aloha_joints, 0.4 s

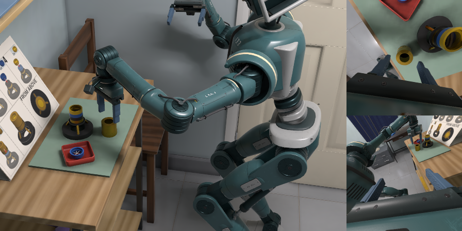R joints 48 31 -8 119 -69 92 -14, 362 -96 223, -8 92 -38, 99 4 -11, 110. L joints 90 65 -75 92 -90 105 86, 465 390 87, 0 1 -100, 86 -51 0, 72. Torso joints 254. Base. Camera -174 1726 1090, 25 -79 -56, -95 -31 2
[1.575, 1.137, -1.307, 1.608, -1.566, 1.839, 1.507, 0.65, 0.833, 0.540, -0.145, 2.070, -1.200, 1.605, -0.243, 1.00, 0.254, 0.000, 0.000, 0.000]

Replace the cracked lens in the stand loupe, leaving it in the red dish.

[1.558, 1.143, -1.310, 1.615, -1.572, 1.820, 1.504, 0.66, 0.833, 0.540, -0.146, 2.069, -1.201, 1.605, -0.243, 1.00, 0.254, 0.000, 0.000, 0.000]
